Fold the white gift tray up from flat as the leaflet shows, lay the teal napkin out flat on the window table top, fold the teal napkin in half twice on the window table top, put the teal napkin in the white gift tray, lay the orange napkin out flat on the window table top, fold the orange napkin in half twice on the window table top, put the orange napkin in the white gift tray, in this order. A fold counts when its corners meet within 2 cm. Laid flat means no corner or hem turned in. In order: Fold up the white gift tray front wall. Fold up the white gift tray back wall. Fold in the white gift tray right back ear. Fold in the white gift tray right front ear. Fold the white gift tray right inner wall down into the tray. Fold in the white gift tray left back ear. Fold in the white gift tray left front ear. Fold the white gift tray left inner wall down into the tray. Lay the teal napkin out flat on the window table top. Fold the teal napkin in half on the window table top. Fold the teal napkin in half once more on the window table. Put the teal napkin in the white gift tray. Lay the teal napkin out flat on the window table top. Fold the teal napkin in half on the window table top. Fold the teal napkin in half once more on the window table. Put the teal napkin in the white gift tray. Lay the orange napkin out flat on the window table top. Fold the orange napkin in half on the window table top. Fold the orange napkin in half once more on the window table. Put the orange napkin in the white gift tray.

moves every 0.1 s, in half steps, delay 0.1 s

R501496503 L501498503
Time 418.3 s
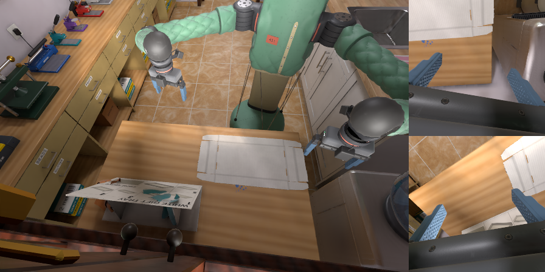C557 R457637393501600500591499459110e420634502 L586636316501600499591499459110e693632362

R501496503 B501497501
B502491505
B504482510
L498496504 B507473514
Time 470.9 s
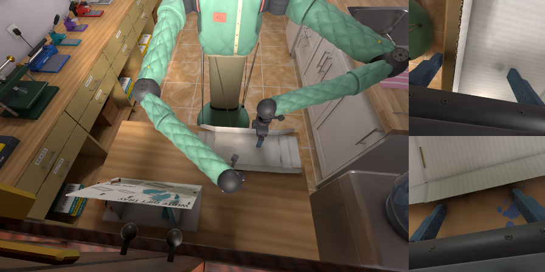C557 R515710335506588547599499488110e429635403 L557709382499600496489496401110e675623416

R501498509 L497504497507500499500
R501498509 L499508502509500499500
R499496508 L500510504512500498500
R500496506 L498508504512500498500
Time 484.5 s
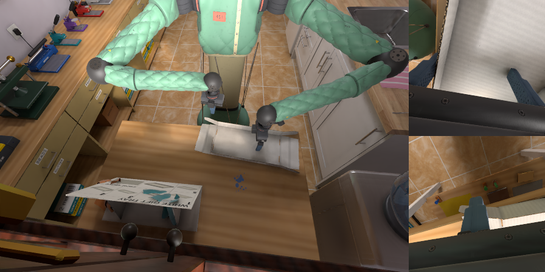C557 R500700420500600500597499476000e376630431 L556711380500600504489504401109e672623413

hold
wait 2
R500500500
hold
hold
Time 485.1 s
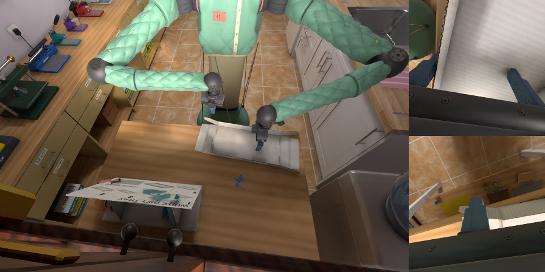C557 R500700420501600500597500476000e376630431 L556711380500600504489504401109e672623413

hold
R497512501
R494526498
R489536491
R483536484
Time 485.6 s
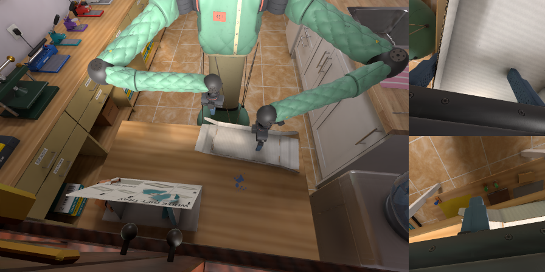C557 R500703420500600500597500476000e376631431 L556711380500600504489504401109e672623413

R476522473
R471508460
R472500452
R480498449
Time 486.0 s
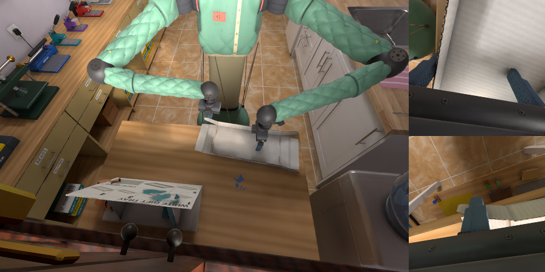C557 R495709414501600500597500476000e373632434 L556711380500600504489504401109e672623413

R491496447
R502498447
R514498450
R526498452
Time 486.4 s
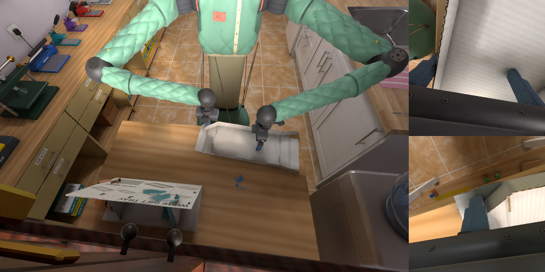C557 R493709402501600500597499476000e373630434 L556711380500600504489504401110e672623413

R536498459
R545502464e546502460
R550500477
R554498489
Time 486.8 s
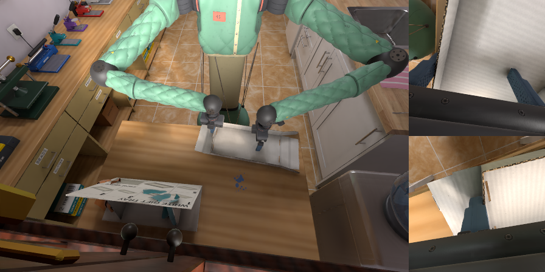C557 R500709393500600500597500476000e381630427 L556711380500600504489504401110e672623413

R558498502
R555498514
R547498523
R540498529
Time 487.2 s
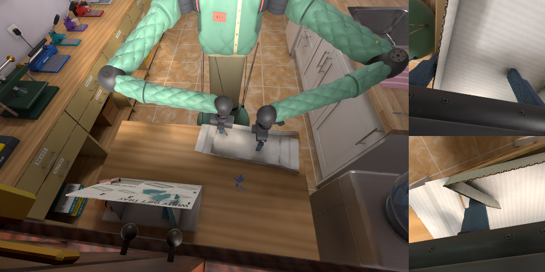C557 R512709392500600500597500476000e391632420 L556711379500600503489503401110e672623413

R527498528
R519498523
R507498514
hold
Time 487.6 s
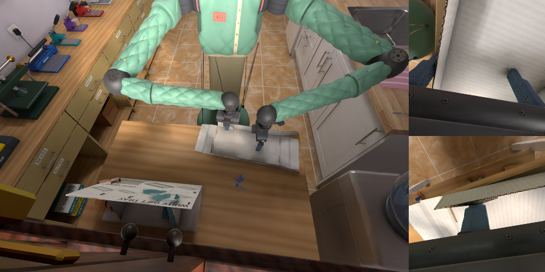C557 R518709397500600500597500476000e396634417 L556711380500600503489503401110e672623413

hold
R492488493
R482476482
R462462472
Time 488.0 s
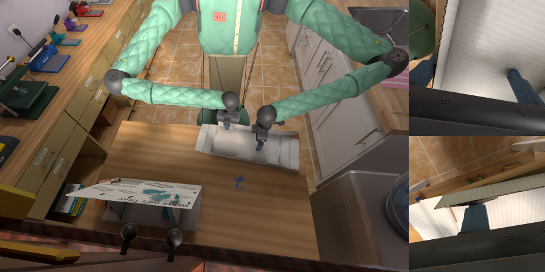C557 R518708397500600500597500476000e396634417 L556711380500600503489503401110e672623413

R447456476
R439460497500500496500
R438470520497500490500
R438484535495500481500
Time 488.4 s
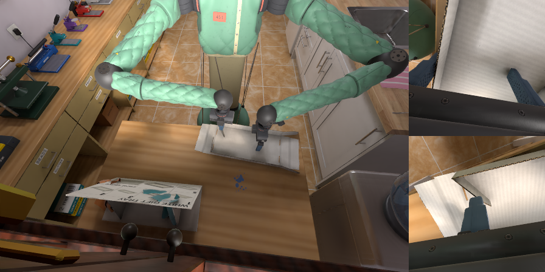C557 R509700393502600500597498476000e386628422 L556711380500600503489503401110e672623413

R441498545493500474500
R439506551493500469500
R444506548491500468500
R446506547493500469500
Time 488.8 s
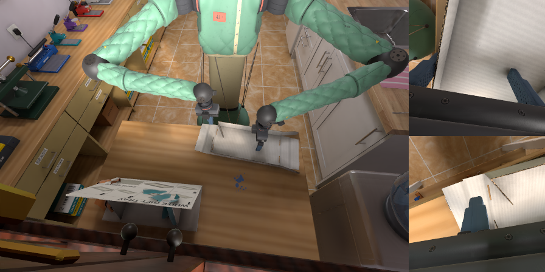C557 R496699402519598495595481477000e366629440 L556711380500600503489503401110e672623413

R452504545493500474500e428500604
R464500535496500479500
R476500527496500483500
R488500513
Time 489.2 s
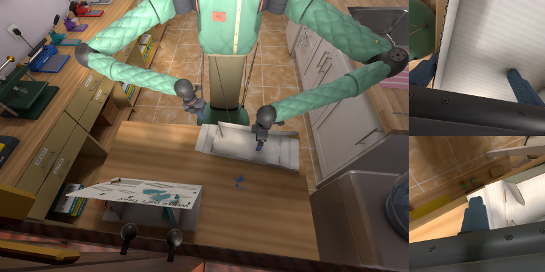C557 R486700411538592490589461478000e350630463 L556711380500600503489504401110e672623413

R496498505
hold
hold
hold
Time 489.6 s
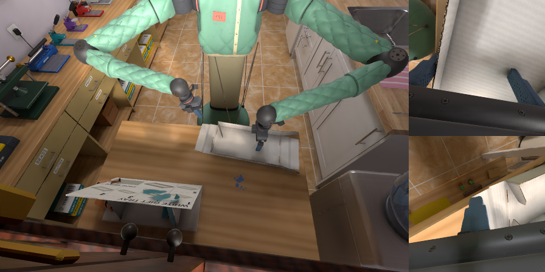C557 R484700413541590489588457478000e347630468 L556711380500600504489504401110e672623413

hold
L500510506
L500500506513502499500
L499490508
L500484511
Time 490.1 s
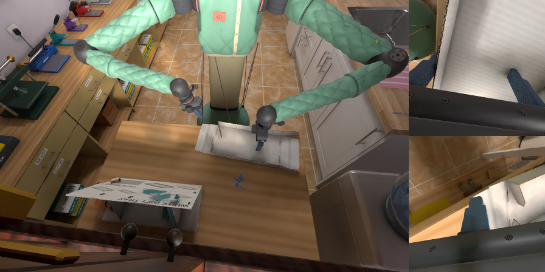C557 R484700412541591490588457478000e347630468 L556710380501600505489505401110e672623413

L501486520
L502492527
L502504522
L502516512
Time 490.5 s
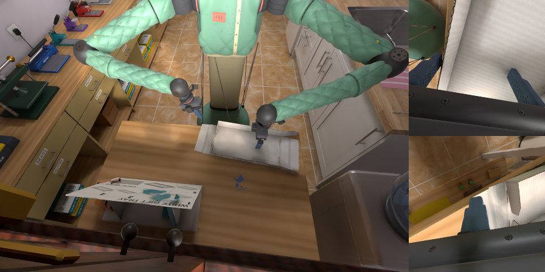C557 R484700412541591490588457478000e347630468 L556708383501600509488509401110e673623413

L501524503
L501524503
L503526503
hold
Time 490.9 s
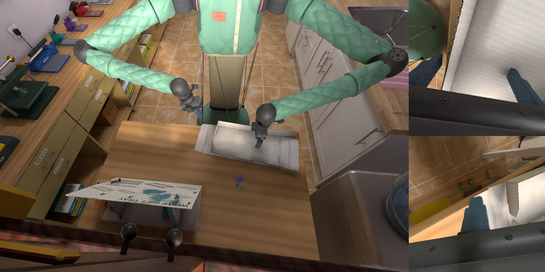C557 R484699413541590489588457479000e347630468 L556710384501600507489507401109e673624414

hold
L503522503
R502500501
R497508501499496497500
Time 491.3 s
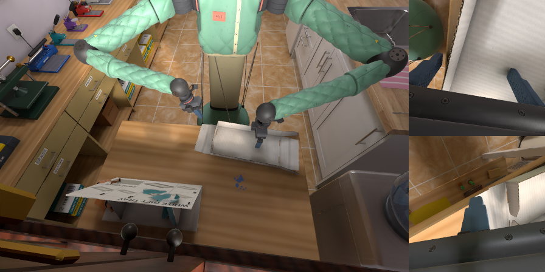C557 R484700413541590490588457478000e347630468 L556711384500600505489505401109e673624414

R492516499498492495500
R484524496499490493500
R481532494499488491500
R483536495499486491500
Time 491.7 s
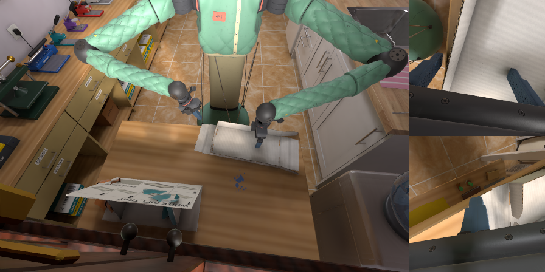C557 R482703412545589491587454483000e346631470 L556711384500600505489505401109e673624414

R489536495499488493500
R503534497
R514536497
R519528497500500500500e515516478
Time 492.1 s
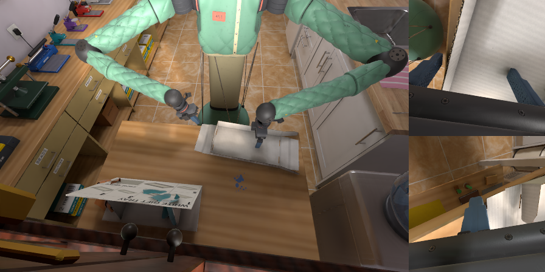C557 R479711411550587494586450490000e346633473 L556711384500600505489505401109e673624414

R514518497
R510500497
R506486502
R504476500
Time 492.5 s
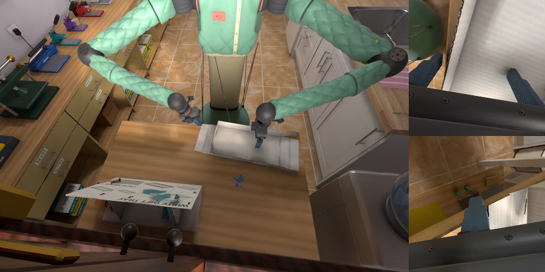C557 R482716410550586494586450490000e348636470 L556711384500600505489505401109e673624414

R505474498
R509476495
R510478491
R515478489498506499500
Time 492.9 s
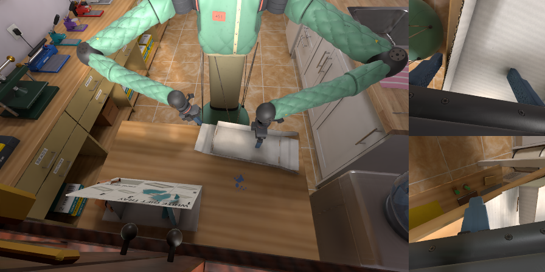C557 R483711410550587494586450490000e348634470 L556711384500600505489505401109e673624414

R519478486498512499500
R520480489499512497500
R516480492501510498500
R514480493500510500500
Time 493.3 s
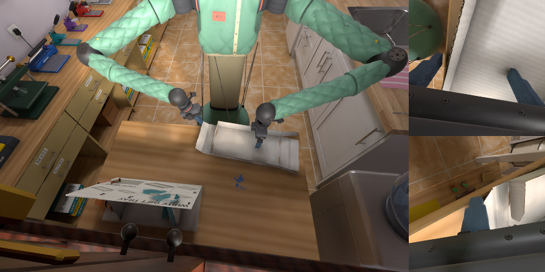C557 R485707408550586491585450485000e348634468 L556711384500600505489505401109e673624414

R514482493500510500500
R510488496
hold
hold
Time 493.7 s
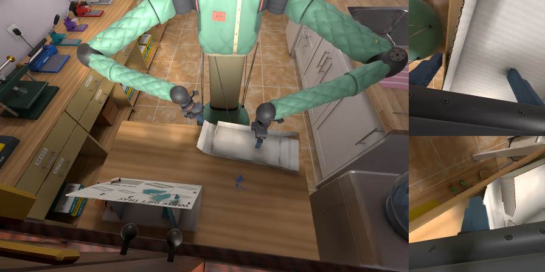C557 R487704406549586488584449480000e349634466 L556711384500600505489505401109e673624414

hold
R507492499
R513486499500500500514
R514486497499500502509
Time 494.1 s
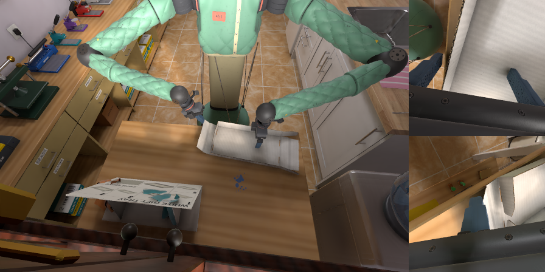C557 R488703406549586488584449480000e349634466 L556711384500600505489505401109e673624414

R512488496500500500516
R513488494e508494481
R512490492500500500516
R513490490
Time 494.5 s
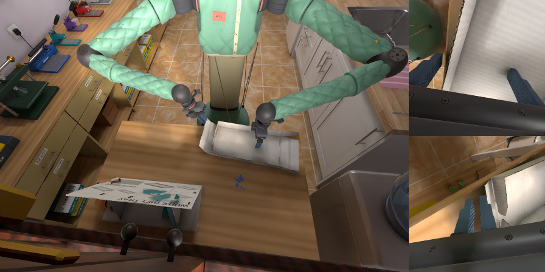C557 R490701405549586488584449480016e351633463 L556711384500600504489504401109e673624414

R511490489498500499509
R511494489
R510498487500500500508
R510500485
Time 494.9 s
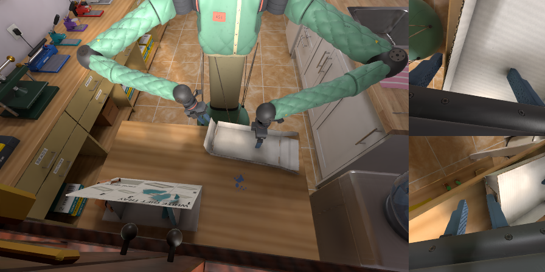C557 R492699403549586488584449480033e352633461 L556711384500600505489505401109e673624414

R510502485500500500510
R510504487
R507506488
R509506489
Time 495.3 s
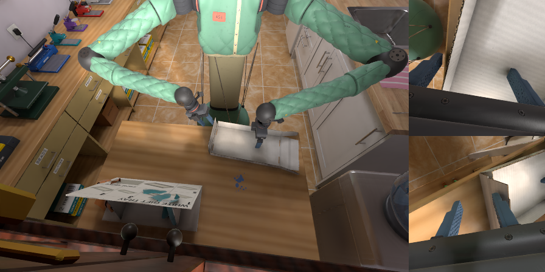C557 R494700399549586488584449480050e354633458 L556711384500600505489505401109e673624414

R513506488
R515504489
R513504490
R511504494
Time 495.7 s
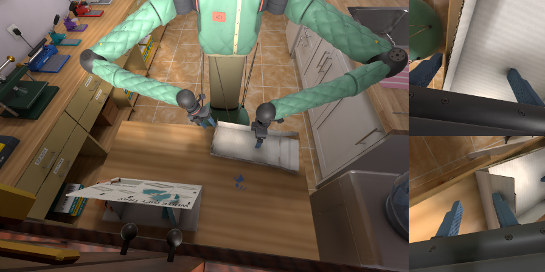C557 R496701397549586488584449480050e356635455 L556711384500600505489505401109e673624414

R509504495
R505504498499502502500
R503502499
hold
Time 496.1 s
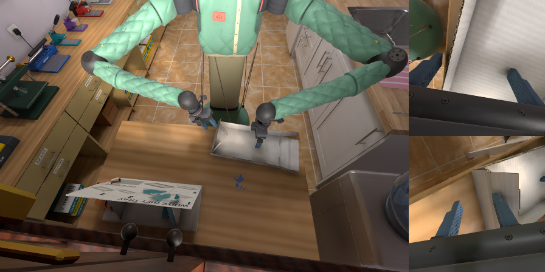C557 R498702396549586488584449480050e358636454 L556711384500600505489505401109e673624414

hold
R507498499
R515496495500500500495
R521492491
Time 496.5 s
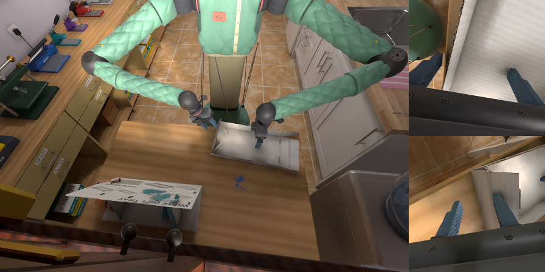C557 R498702396549586488584449480050e358636453 L556711384500600504489504401109e673624414

R523490490500500500490
R523492490
R523492492500500500496
R523494492
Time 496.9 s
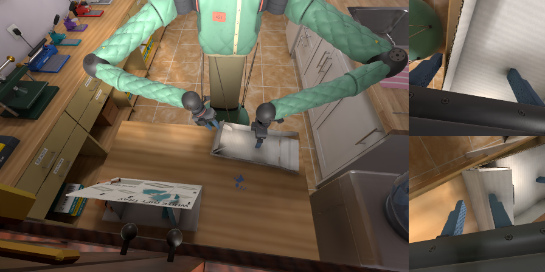C557 R502701394549586488584450480039e361637449 L556711384500600505489505401109e673624414

R522496494
R512498496
R502500501
R497502503
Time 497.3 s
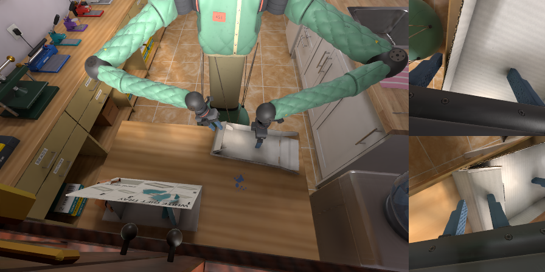C557 R506700392549586488584450480035e364637446 L556711384500600505489505401109e673624414

R495502502
L502520505512500498500
hold
hold
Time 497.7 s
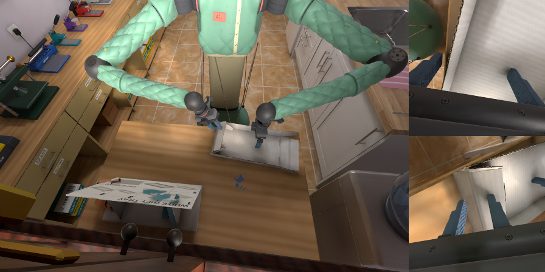C557 R505700392550586488584449480036e363637447 L556711384500600505489505401109e673624414

hold
R494502504
R491500505499500502495
R491500507
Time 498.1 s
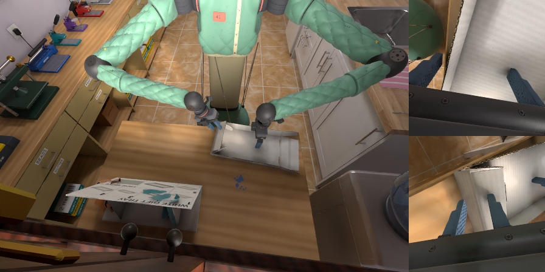C557 R504700393550586488584449480036e363637448 L556711384500600505489505401109e673624414

R493498506502500501490
R494500504
hold
R497500501
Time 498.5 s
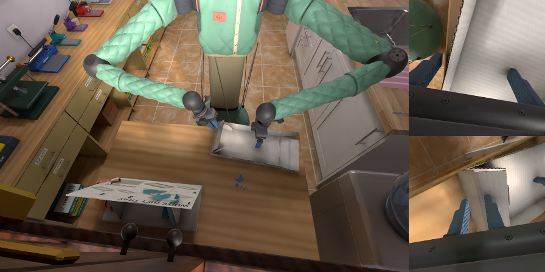C557 R503700393549586488584449480026e362637449 L556711384500600505489505401109e673624414

hold
hold
hold
R499494502499500502510
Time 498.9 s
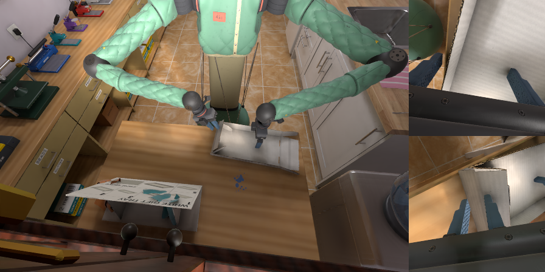C557 R503700393549586488584449480026e361637449 L556711384500600505489505401109e673624414

R499488502499500502525
R500486500e502490494
R504490502
R509498499
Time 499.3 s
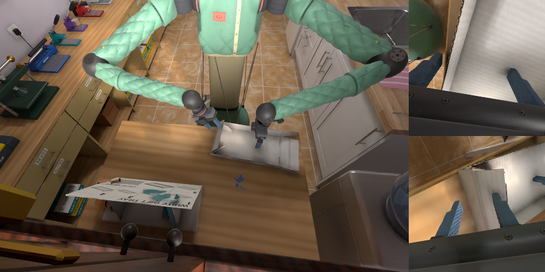C557 R502698393549587488584450480050e361635449 L556711384500600505489505401109e673624414

R513506499
R514510497
R514512497
R509514499
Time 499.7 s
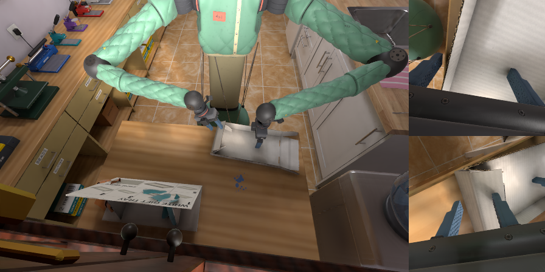C557 R505700393549587488584450480050e363636447 L556711384500600505489505401109e673624414

R506516500
R504516502
R501516503500500500500
R499512502
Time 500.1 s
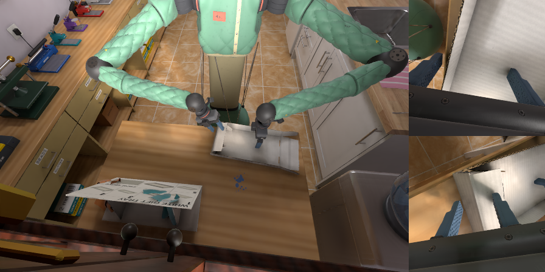C557 R506703392549586488584450480051e364638446 L556711384500600505489505401109e673624414

R497510501
R499510502
hold
hold
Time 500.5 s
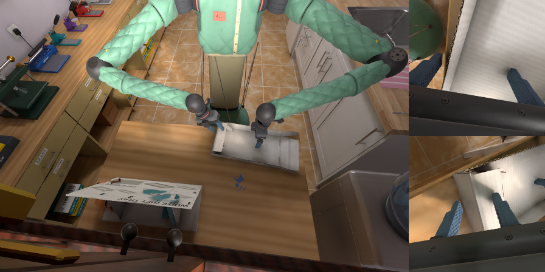C557 R506704392550586488583448480051e364639447 L556711384500600505489505401109e673624414

R499498502
R497486501500500504509
R493472501501500509500
R490464504504500512524
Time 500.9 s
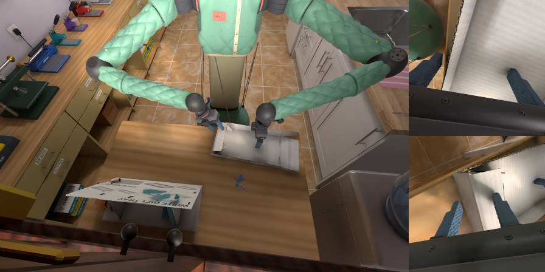C557 R506702392549586488584450480060e364638447 L556711384500600505489505401109e673624414

R491462505506500517500e513462468
R496468505506500522515
R502478501505500524500
R506494500505500524500 L504522506
